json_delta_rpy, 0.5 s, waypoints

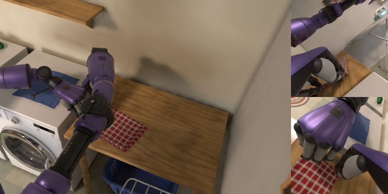R 931 -147 48, -9 -49 -87, 11 86 -50, 0, tips 27 70 218, 36 92 221, 7 88 219, -22 88 213, -48 91 191. L 764 -122 49, -6 -50 -86, 12 86 -50, 0, tips 26 -68 218, 36 -90 220, 7 -89 219, -22 -88 213, -48 -92 191. Camera -44 -713 1222, 68 19 -70, 36 -93 9

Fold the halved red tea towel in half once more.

{"right": {"position": {"x": 2.0, "y": 5.5, "z": -4.3}, "rotation": {"roll": -0.2, "pitch": -0.7, "yaw": 0.1}, "thumb": {"thumb_x": 1.6, "thumb_y": 23.5, "thumb_z": -8.4}, "index": {"index_x": -1.5, "index_y": -17.4, "index_z": -6.4}, "middle": {"middle_x": 0.5, "middle_y": -4.8, "middle_z": -2.2}, "ring": {"ring_x": 0.1, "ring_y": 0.6, "ring_z": -0.2}}, "left": {"position": {"x": 0.7, "y": 4.2, "z": -4.7}, "rotation": {"roll": 0.0, "pitch": 0.6, "yaw": 0.0}, "thumb": {"thumb_x": 2.3, "thumb_y": -25.7, "thumb_z": -9.3}, "index": {"index_x": -1.3, "index_y": 16.1, "index_z": -6.1}, "middle": {"middle_x": 0.6, "middle_y": 7.8, "middle_z": -3.8}}}
